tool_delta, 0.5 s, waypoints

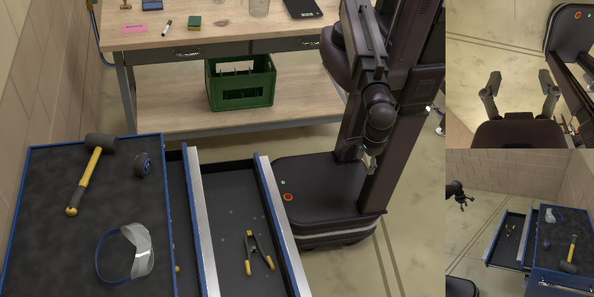R 436 984 893, 0 100 0, -24 0 97, 55. Camera 2041, 0 72 70, 100 0 0

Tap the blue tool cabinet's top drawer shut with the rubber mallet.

R688573500500501468500
